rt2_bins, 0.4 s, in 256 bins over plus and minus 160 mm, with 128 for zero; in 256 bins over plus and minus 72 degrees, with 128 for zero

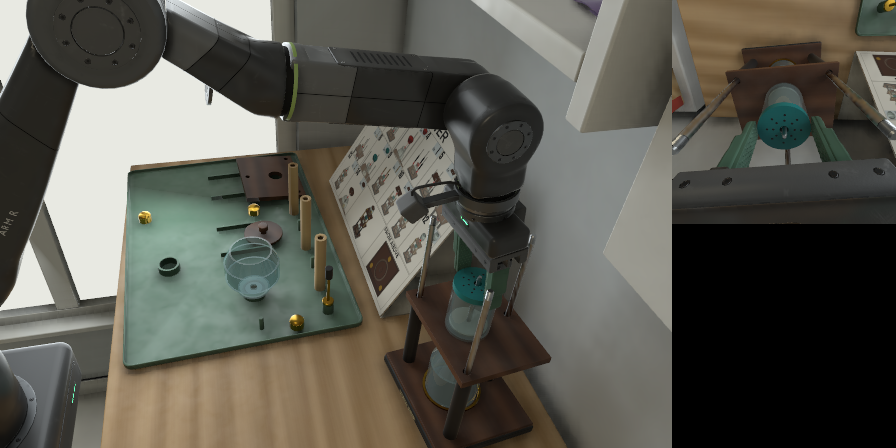R 715 -48 245, 13 1 -99, -11 99 0, 61. Base. Camera 416 -498 734, 19 76 -62, 97 -22 3

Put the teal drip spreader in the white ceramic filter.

0 128 128 127 128 128 128 79 128 128 128
